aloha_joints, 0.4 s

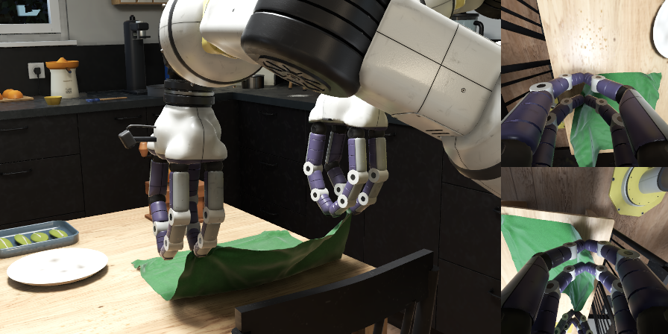R joints 132 9 -113 94 -49 70 90, 610 60 894, 2 10 -99, -95 32 1, 0, tips 29 -9 235, 29 12 235, -29 11 235, -29 -8 235. L joints 128 36 -121 88 -67 86 10, 774 364 878, 5 8 -100, 84 -54 0, 0, tips 29 7 235, 29 -11 236, -29 -12 235, -29 11 235. Torso joints 387. Camera 131 1174 1232, 51 -83 -21, -85 -52 -2
[2.229, 0.629, -2.103, 1.531, -1.165, 1.496, 0.176, 0.00, 0.029, 0.007, 0.235, 0.029, -0.011, 0.236, -0.029, -0.012, 0.235, -0.029, 0.011, 0.235, 2.306, 0.160, -1.972, 1.637, -0.859, 1.218, 1.568, 0.00, 0.029, -0.009, 0.235, 0.029, 0.012, 0.235, -0.029, 0.011, 0.235, -0.029, -0.008, 0.235, 0.387]

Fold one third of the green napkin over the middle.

[2.220, 0.602, -2.106, 1.501, -1.168, 1.494, 0.215, 0.00, 0.029, -0.017, 0.223, 0.029, 0.024, 0.217, -0.029, 0.022, 0.218, -0.029, -0.022, 0.217, 2.308, 0.160, -1.991, 1.616, -0.865, 1.222, 1.594, 0.00, 0.029, 0.015, 0.223, 0.029, -0.023, 0.217, -0.029, -0.022, 0.218, -0.029, 0.027, 0.216, 0.387]
